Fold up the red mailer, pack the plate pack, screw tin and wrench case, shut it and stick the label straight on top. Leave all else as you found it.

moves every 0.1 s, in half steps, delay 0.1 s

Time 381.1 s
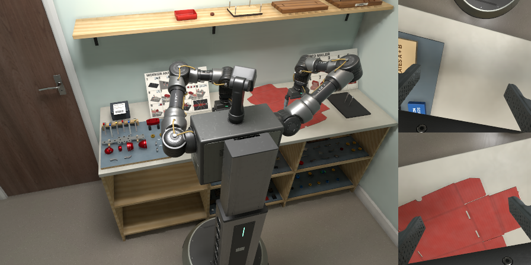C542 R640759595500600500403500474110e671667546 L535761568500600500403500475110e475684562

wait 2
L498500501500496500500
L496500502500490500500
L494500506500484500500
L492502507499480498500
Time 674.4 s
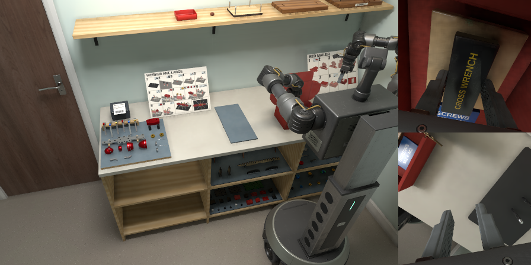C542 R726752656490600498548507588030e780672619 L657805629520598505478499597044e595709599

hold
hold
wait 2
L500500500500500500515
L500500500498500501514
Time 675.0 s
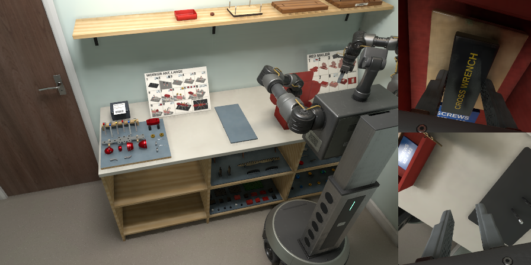C542 R726752656490600498548507588030e780672619 L657805629520598505478500597044e595709599

hold
hold
hold
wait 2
L498486496
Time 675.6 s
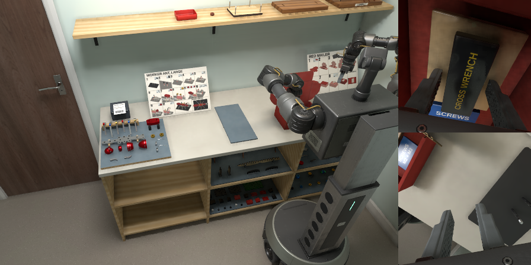C542 R726752656490600498548507588030e780672619 L657805629520598504478500597058e595709599

L495470496
L491454496500502500500
L488444495500504500497
L488434491501510502507
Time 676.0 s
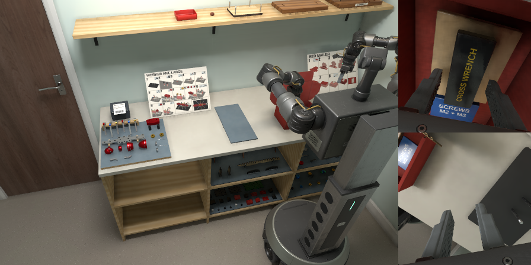C542 R726752656490600498548507588030e780672619 L656798628520598504478500598058e592703598

L488432486502516504500
L486434483503522505500e491438489
L484438479501524506494
L481442478501530506500
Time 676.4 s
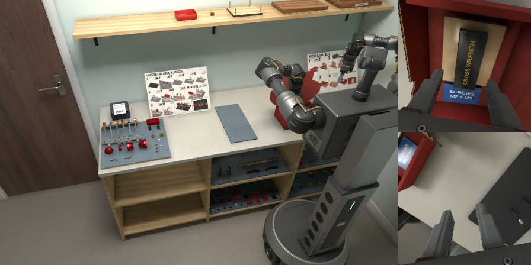C542 R726752656490600498548507588030e780672619 L654785626518598504488498599055e590694597

L481448478502534508500
L481450478504536507500
L484454479504536507496
L482456485504536507500
